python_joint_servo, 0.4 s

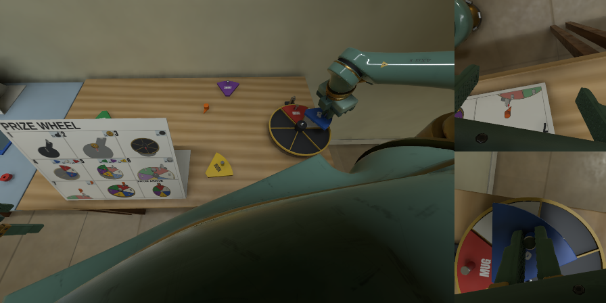R joints 79 93 -98 122 -149 98 -83, 303 -510 119, -5 -34 -94, -100 3 4, 13. L joints 16 89 -27 112 108 -88 1, 352 471 126, 0 0 -100, 74 67 0, 110. Torso joints 354. Base. Camera 116 -25 568, 39 -17 -90, -40 -91 0
right.servo_j([1.384, 1.616, -1.712, 2.127, -2.597, 1.719, -1.454])
right.gripper.move(0.013)
left.servo_j([0.271, 1.551, -0.476, 1.949, 1.887, -1.533, 0.013])
left.gripper.move(0.110)
torso.move(0.354)
base.move(0.000, 0.000, 0.000)

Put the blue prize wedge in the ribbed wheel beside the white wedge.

right.servo_j([1.307, 1.691, -1.764, 2.241, -2.640, 1.684, -1.272])
right.gripper.move(0.000)
left.servo_j([0.271, 1.552, -0.477, 1.949, 1.887, -1.532, 0.013])
